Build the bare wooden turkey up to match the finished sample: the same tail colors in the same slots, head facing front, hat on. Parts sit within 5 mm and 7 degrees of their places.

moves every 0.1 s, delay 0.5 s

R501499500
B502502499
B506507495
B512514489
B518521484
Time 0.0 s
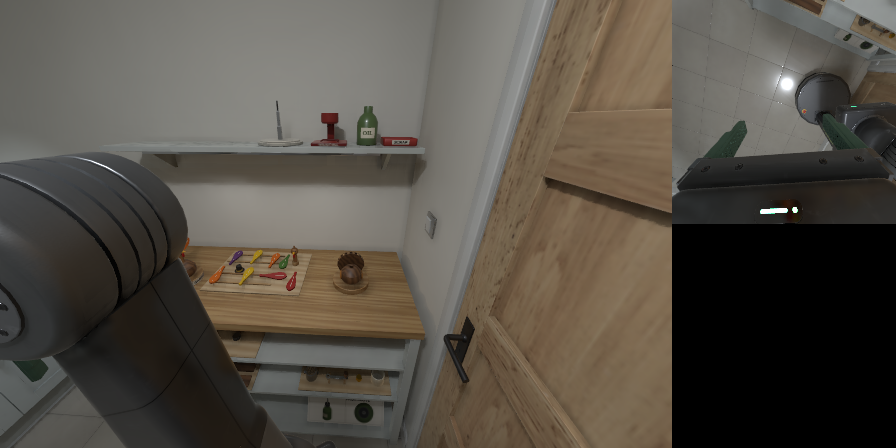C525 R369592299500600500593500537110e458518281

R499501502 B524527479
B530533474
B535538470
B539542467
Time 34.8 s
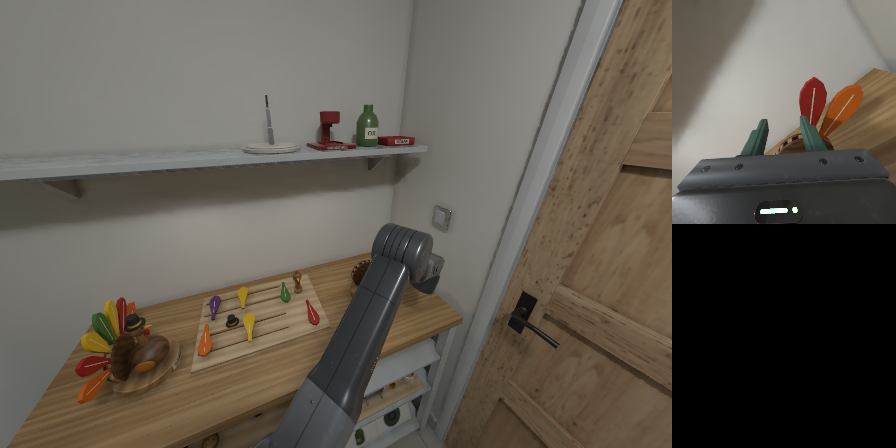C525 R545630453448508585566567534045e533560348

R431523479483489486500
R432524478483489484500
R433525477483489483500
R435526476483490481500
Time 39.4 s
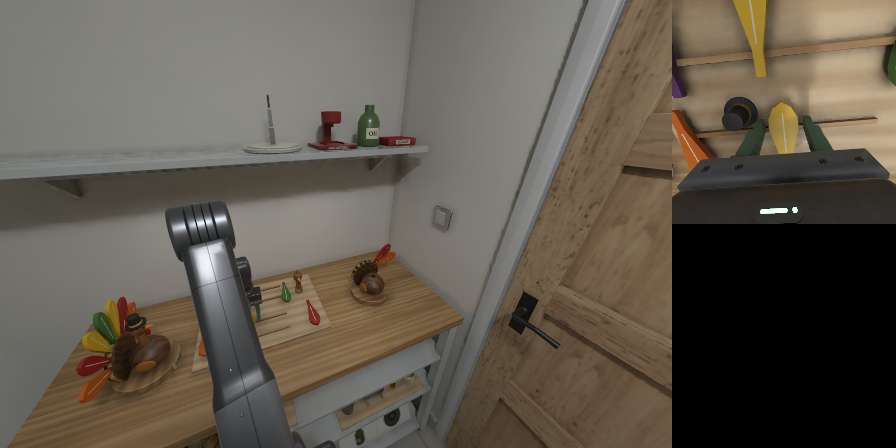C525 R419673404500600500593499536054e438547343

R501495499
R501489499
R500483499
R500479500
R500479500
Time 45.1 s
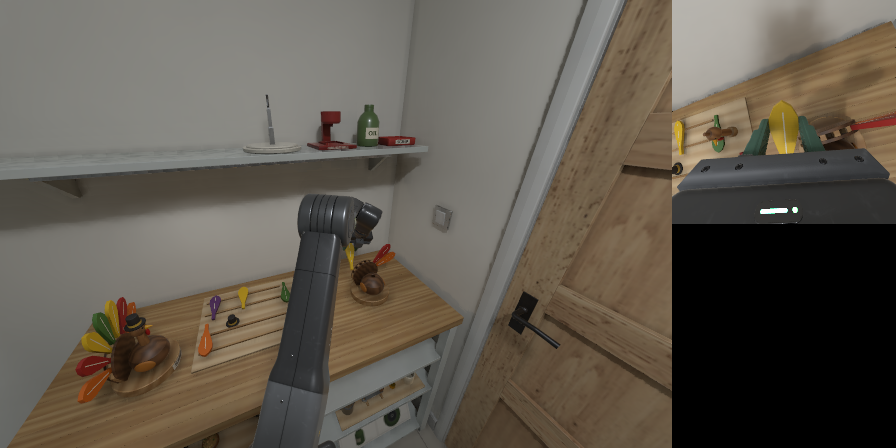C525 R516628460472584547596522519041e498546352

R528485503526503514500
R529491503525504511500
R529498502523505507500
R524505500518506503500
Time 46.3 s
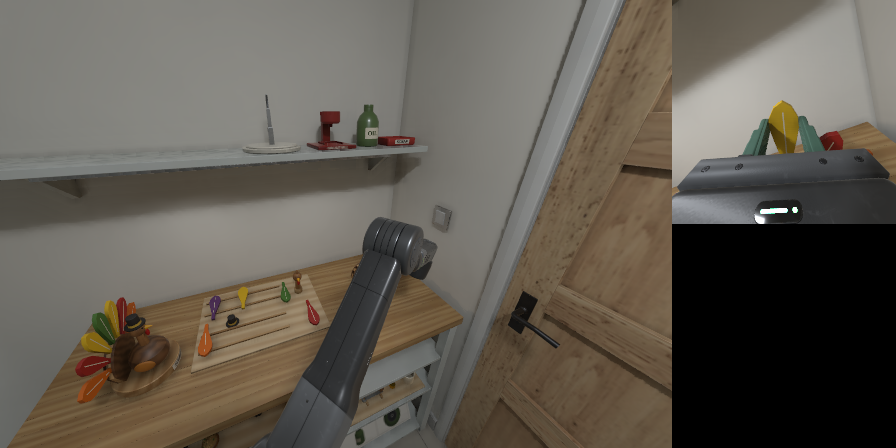C525 R546618464456501590584536541041e530559349

hold
R499500499
hold
R499502499
R499503499
R498504498
R498503498
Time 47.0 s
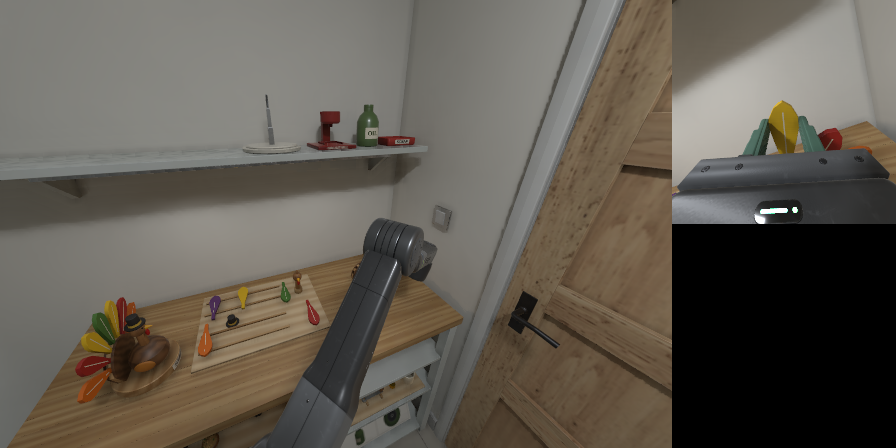C525 R546619463456501590584535541041e530559349

R498503498
R498503498
R497503497
R497503497
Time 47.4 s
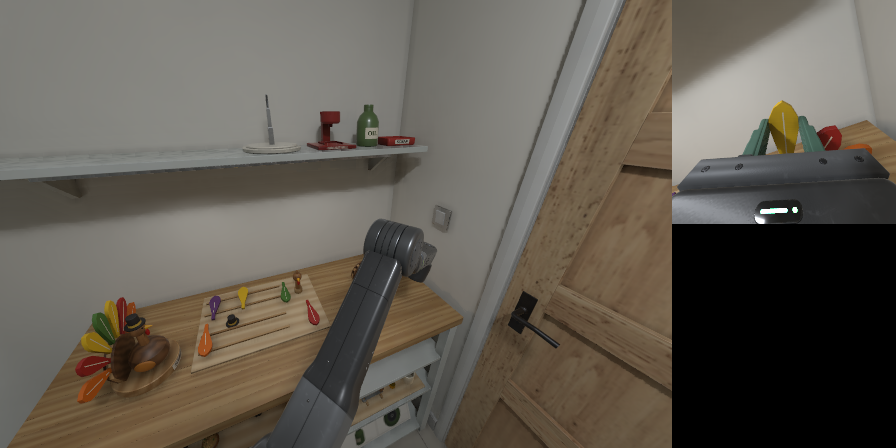C525 R546620464456501590584535541041e530560350

R497504497
R497504498
R497504498
R497504498
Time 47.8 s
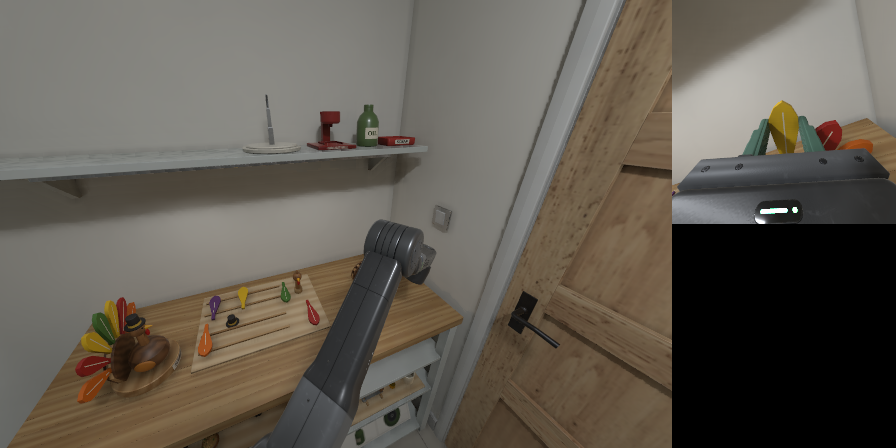C525 R545622463456501590584535541041e530561350

R497503497
R498502498
R498501498
hold
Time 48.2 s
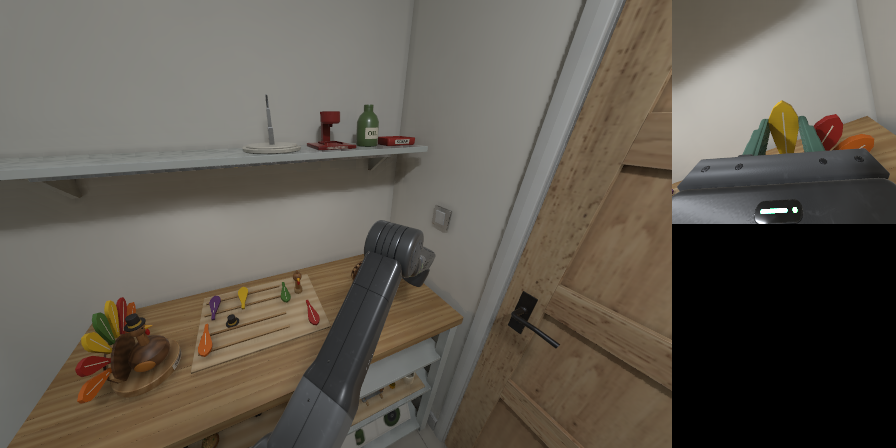C525 R544625463457501590584535541041e530561350

R499500498
hold
hold
R499500498500500500514
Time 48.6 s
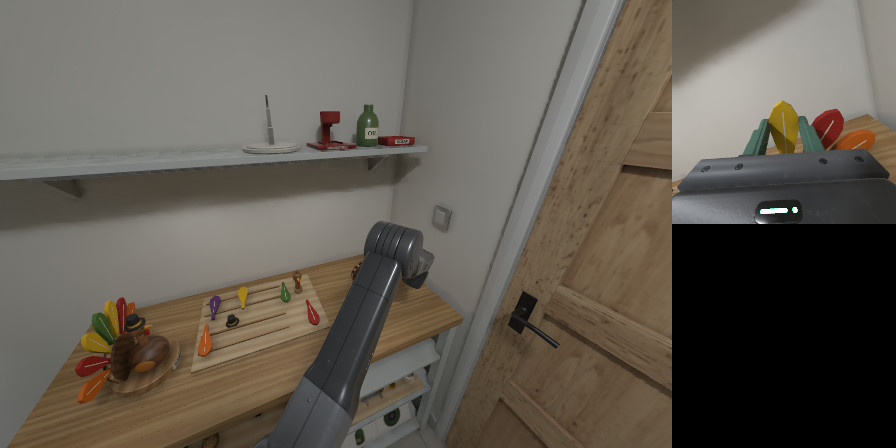C525 R543626462457501590584535541041e531562351

R499500498500500500504
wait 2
R500499498
R501499496
R502499492
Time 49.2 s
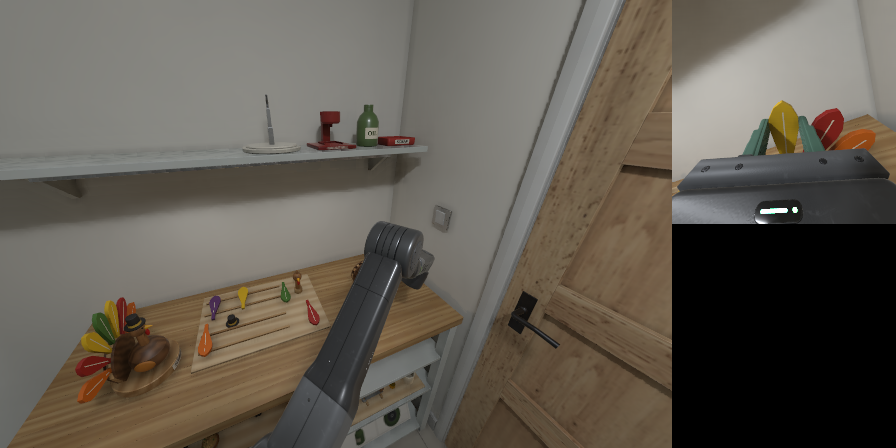C525 R543626462457500590585535540042e531562351

R504499487
R501501482498499500500
R493503478495498498500
R477507476490495496500
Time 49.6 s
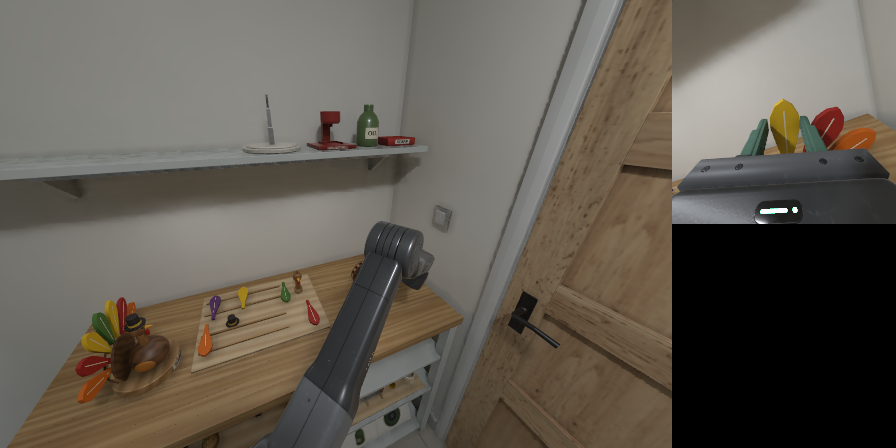C525 R543626462457500590584535541045e531562351

R460510474485493494500
R447513472481492493513
R439516470479491491500
R435517471478491491500
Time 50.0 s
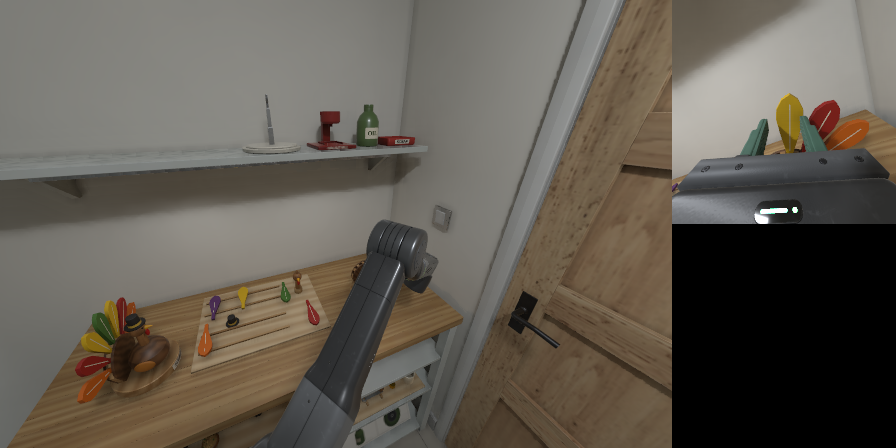C525 R544627456456502590584536540045e531560349

R434517472479491491500
R434516473480491490500
R435516474481492490500
R436515474482492490500
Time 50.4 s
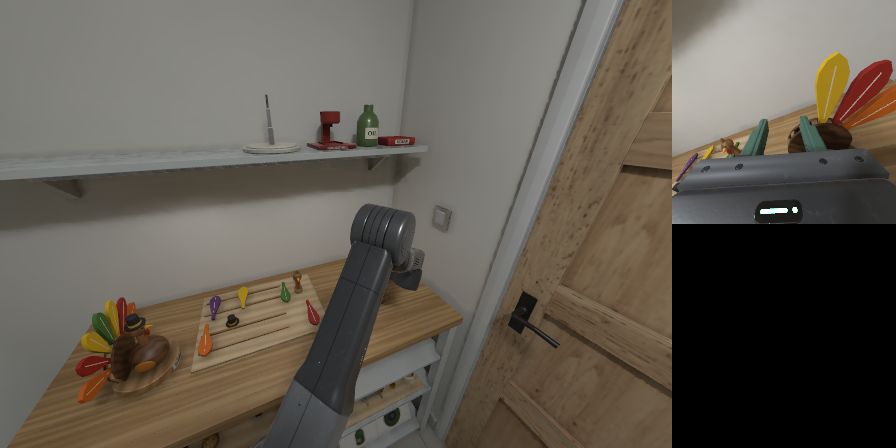C525 R527632445449526582583538540045e523549344

R437513474483492490500
R438512473484493490500
R439511472486494490500
R440511470487494490500
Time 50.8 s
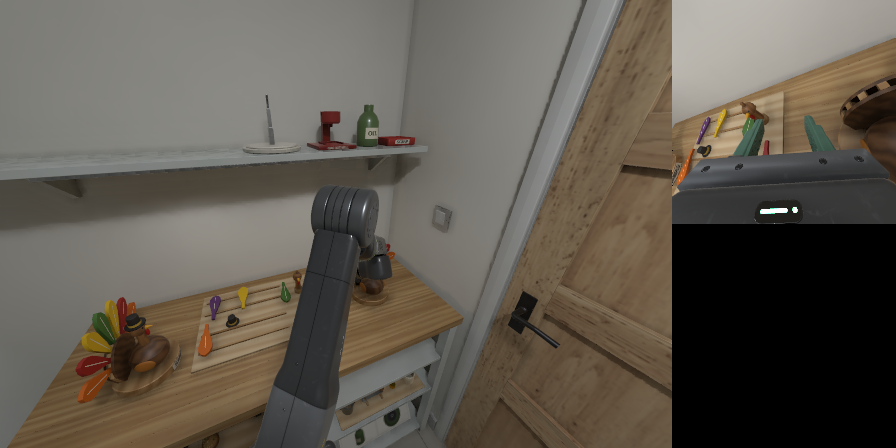C525 R499639434445555563584538540058e505538340

R439510469487495490500
R439510469487495490500
R439510469488495489500
R441511468490496489500
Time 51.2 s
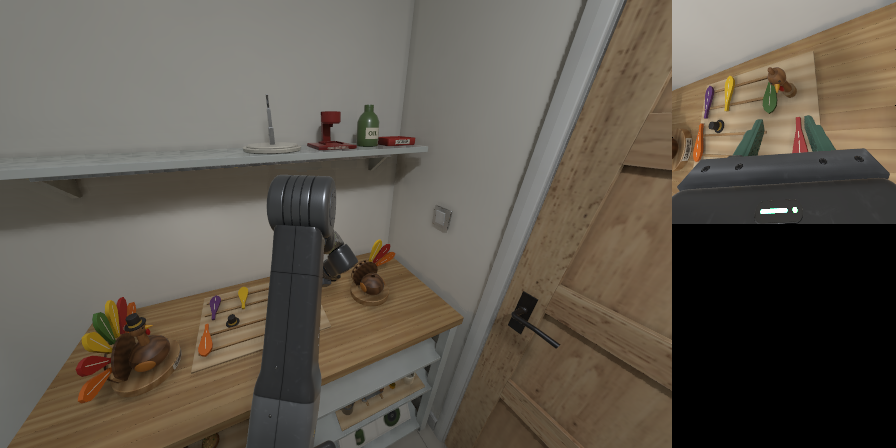C525 R470646422450578539585535539058e483532336

R443512467491497489500
R445512465491497488500
R445511463492497488500
R445509463494498488500
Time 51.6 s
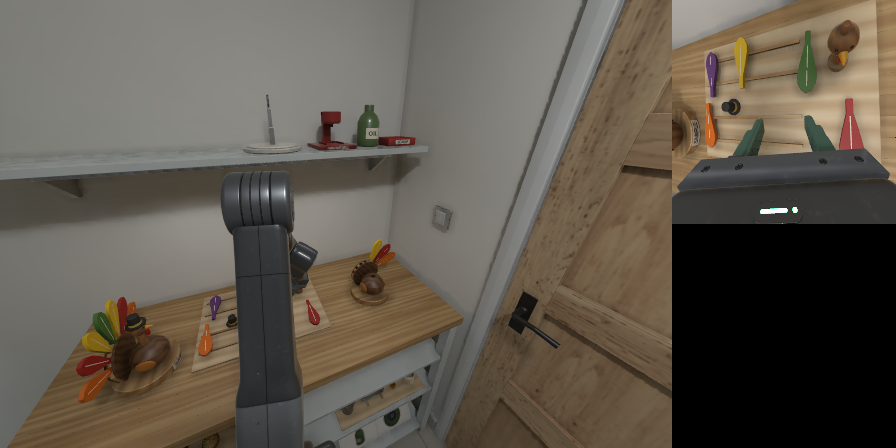C525 R447650411459589522587530540058e471531334

R446509463495499487500
R449508465497499488500
R456507469498499490500
R467505475499499492500
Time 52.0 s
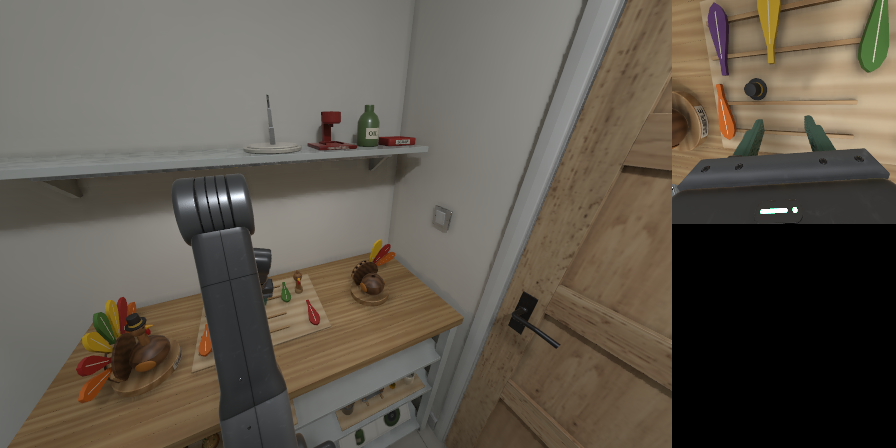C525 R423655397475597507589520541058e455532330

R478503482499499495500
R488501489
R496499496500500500500
R500499499
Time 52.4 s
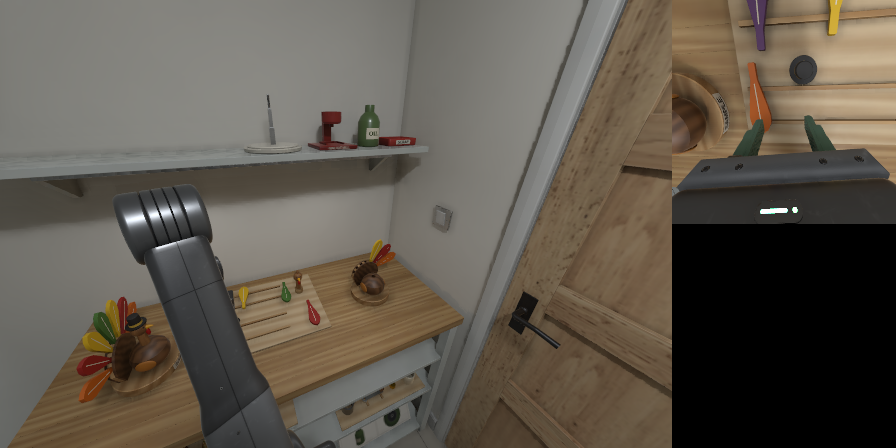C525 R398660380495600501591504542058e435536324

hold
hold
hold
R502499500
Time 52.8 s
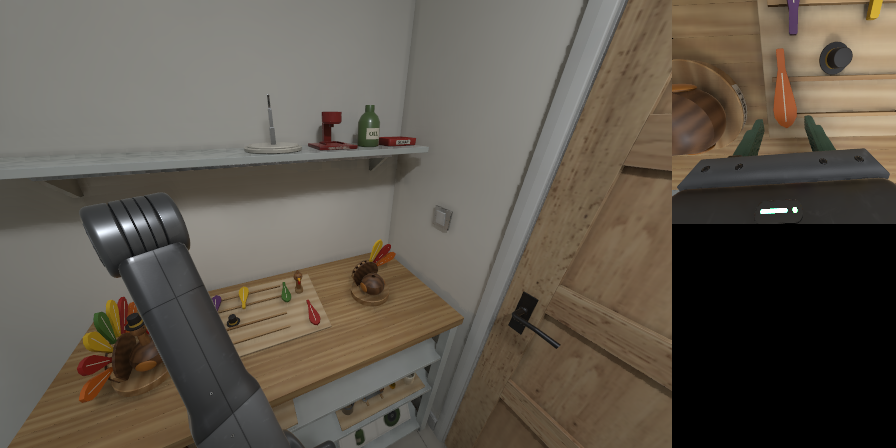C525 R392661375500600500590500543058e430537322

R503499501
hold
hold
hold
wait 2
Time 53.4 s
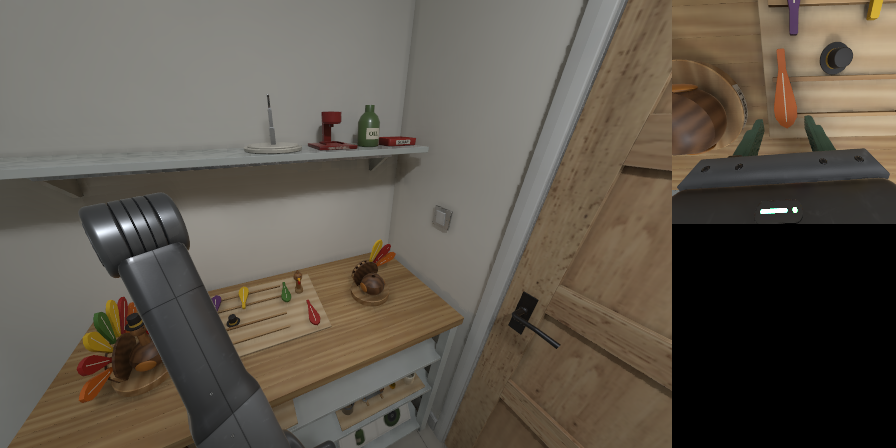C525 R392661375500600500590500543058e430537322

hold
R501504499
R502510499
R502517499
R502521500
R502521500
R503518500
R502511499
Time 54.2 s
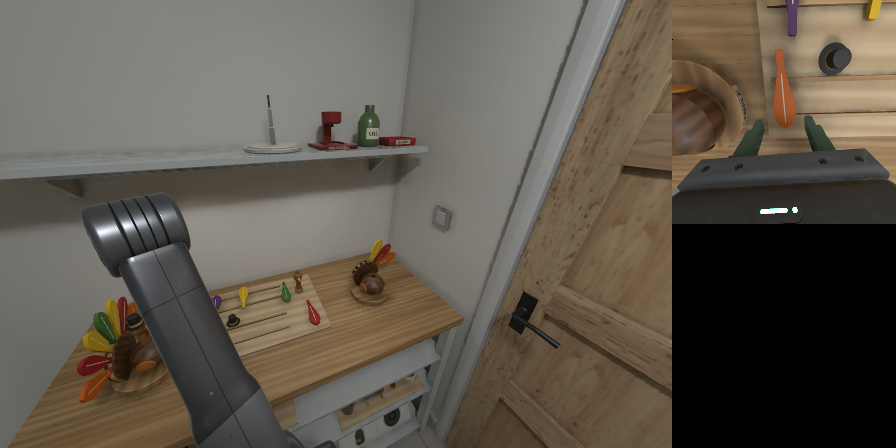C525 R392661376500600500590500543058e430537322

R501506499
hold
hold
R501499500500500500479
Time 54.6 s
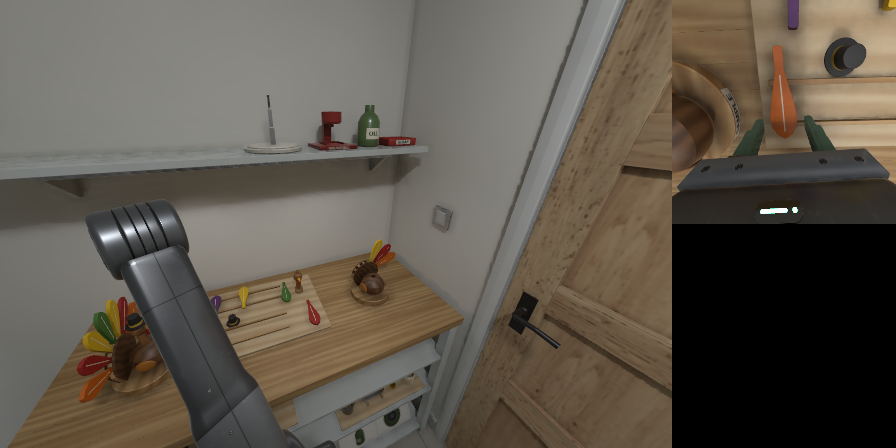C525 R392670376500600500590500543058e427541325

hold
hold
hold
hold
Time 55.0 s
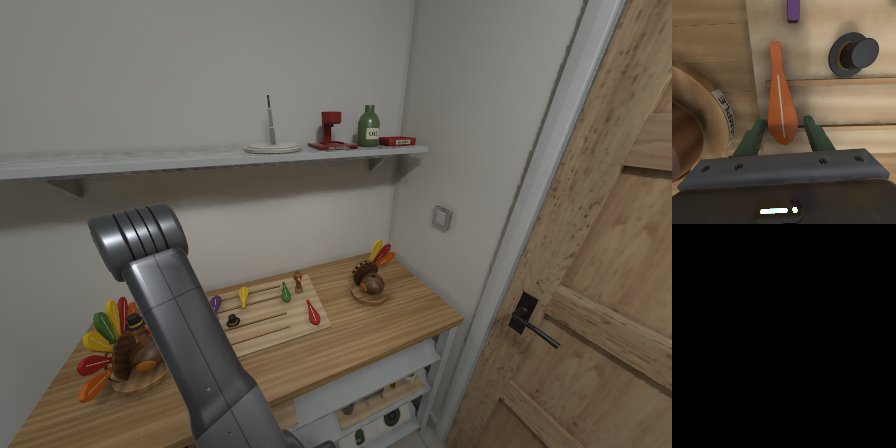C525 R393673376500600500590500543058e425543326

hold
hold
R501497499500500500495
R501494499
R501488499
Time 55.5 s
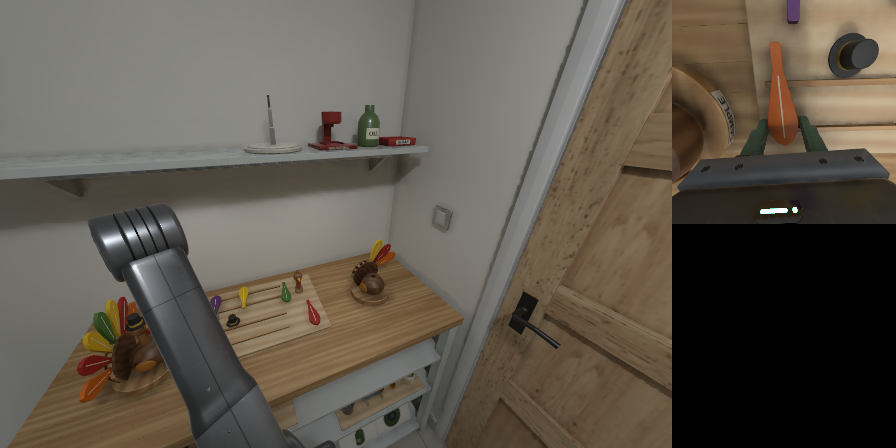C525 R393673376500600500590500543041e425543327

R501483500
R501480500
R501480500
R501484499
R501489499
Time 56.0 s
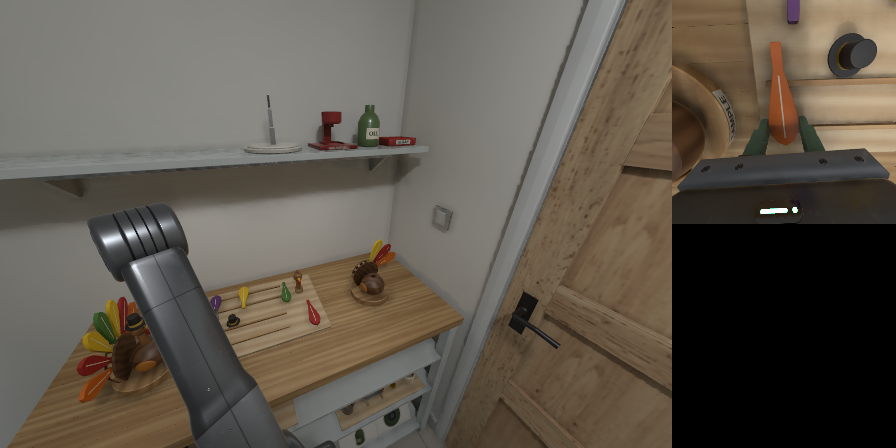C525 R393672376500600500590500543041e425543326

R501494499
hold
hold
hold
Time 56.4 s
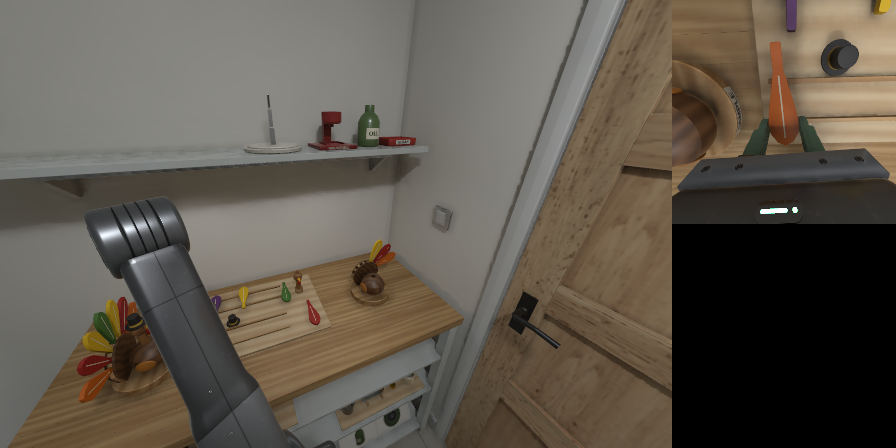C525 R393664376500600500590500543041e429538323

R506497504500502501500
R513495511500504502500
R524492520500506505500
R533490527501508506500
R542488533501511508500
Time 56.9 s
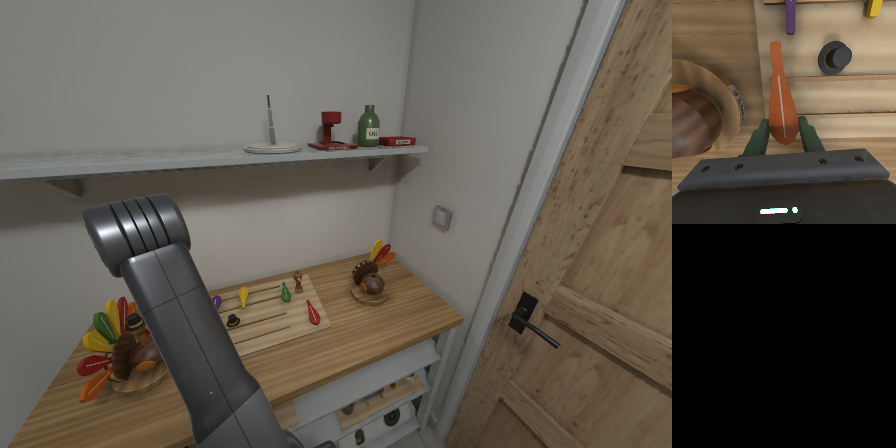C525 R393662376500600500590500543041e430538322

R548487537502512509500
R551486539503513509500
R552485538504513509500
R552485537504513509500
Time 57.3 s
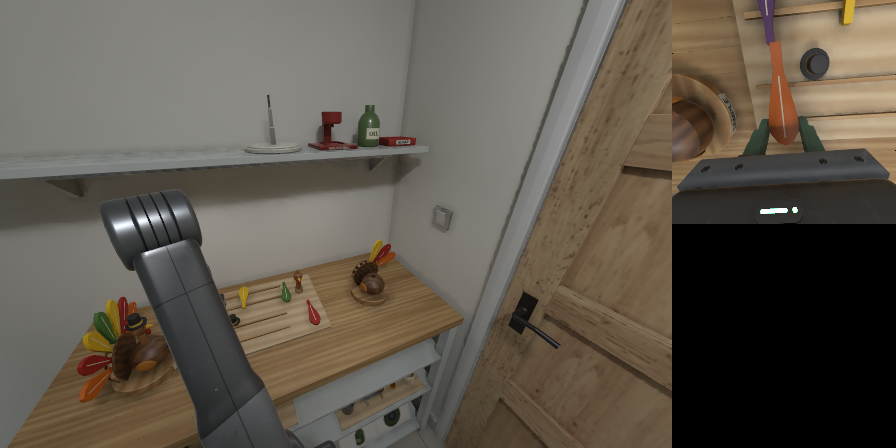C525 R400660382496600500593504536041e434537324

R552485537505514509500
R553486538506514509500
R555485538506514509500
R555485537506514509500
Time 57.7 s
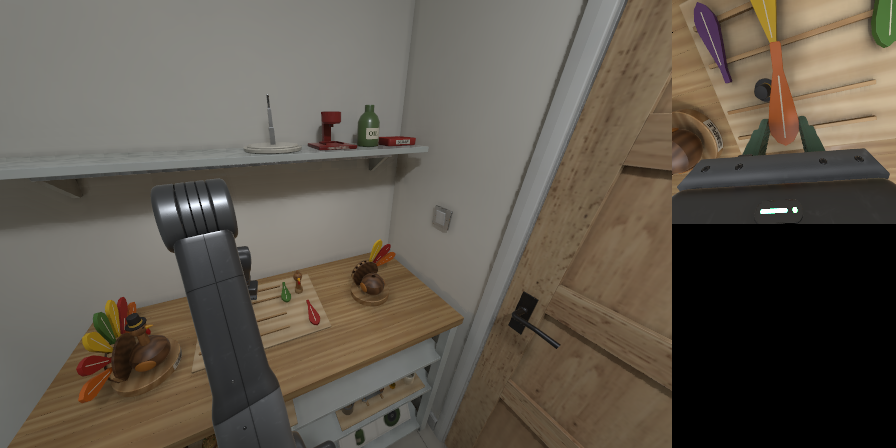C525 R419655398483598505597516519041e447533329

R555485536507514509500
R555484534508515509500
R555482533508515509500
R555483534508514510500
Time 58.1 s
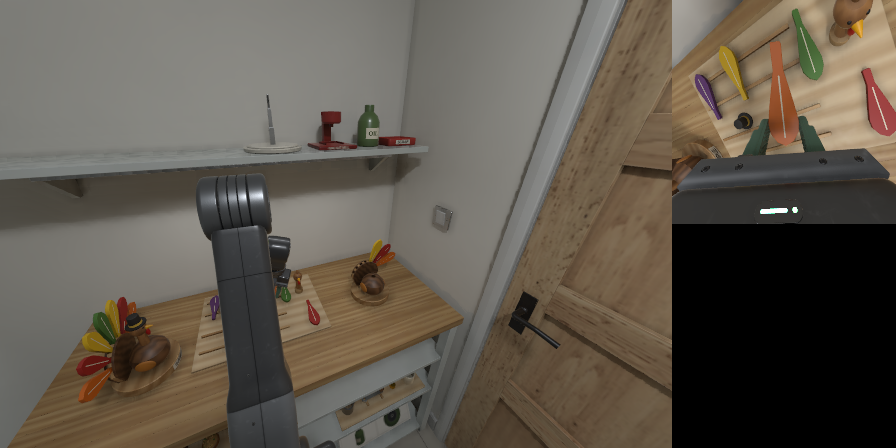C525 R442649414472594517596529501041e461532334

R556484534509514510500
R557484534509515509500
R557483533509515509500
R558483532510515510500
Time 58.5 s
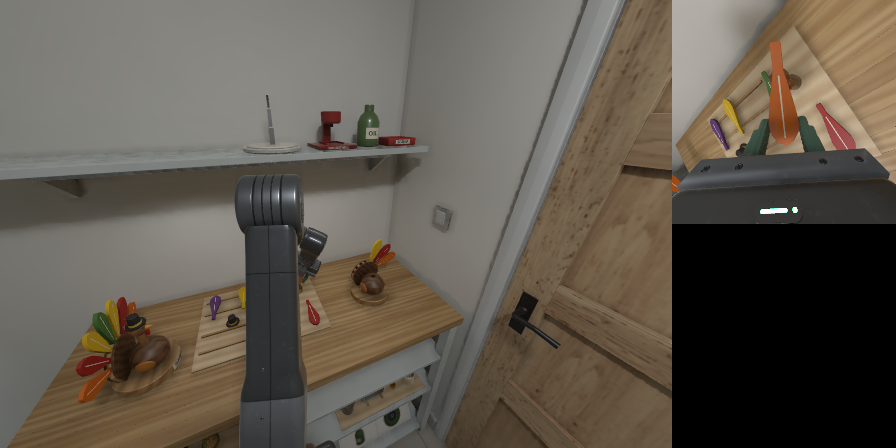C525 R465642429464587533589542485041e474533337

R559483530510514510500
R554483526510513508500
R545485522509511507500
R532489515507508505500
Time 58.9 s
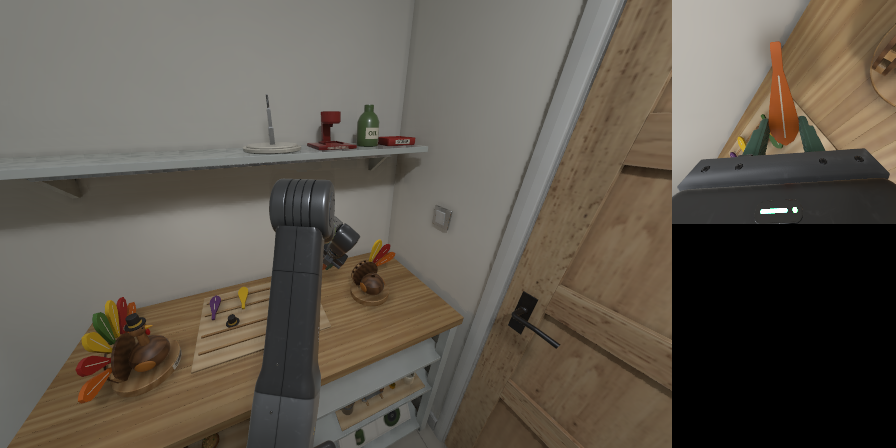C525 R489635444461577551578557473041e487535341

R521492509504506503500
R510496503502503502500
hold
hold
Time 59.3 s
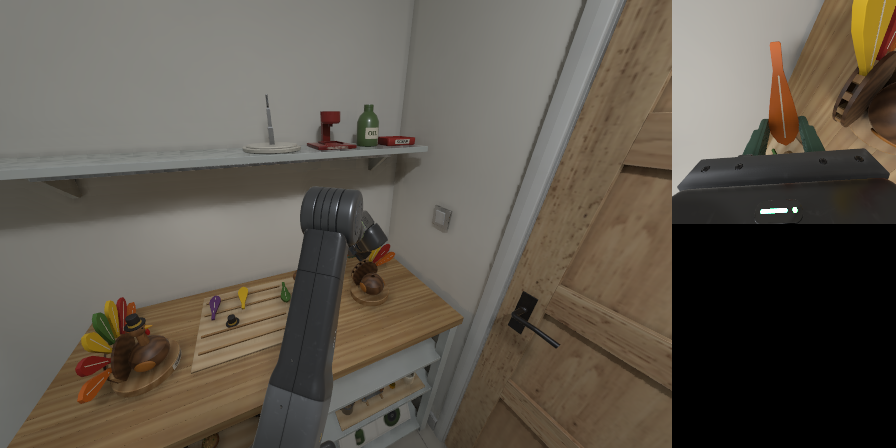C525 R513629457464564568563570468041e499540345

hold
hold
hold
R498498498
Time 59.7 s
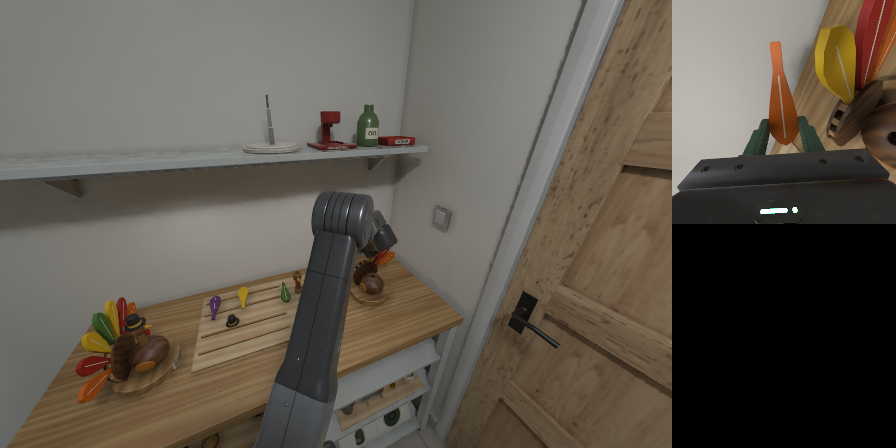C525 R521627461466558574558575467041e504543346

R497498497
hold
hold
hold
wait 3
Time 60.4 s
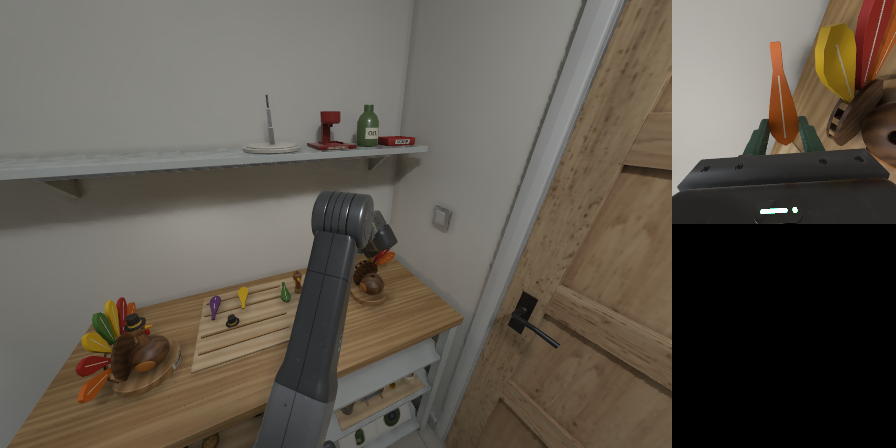C525 R521626461466558574558575468041e504542346

R494501496500501503500
R488504492501501508500
R480507486502501515500
R474509480503502521500
R467510476504504527500
R462510473505505530500
R462510472505505532500
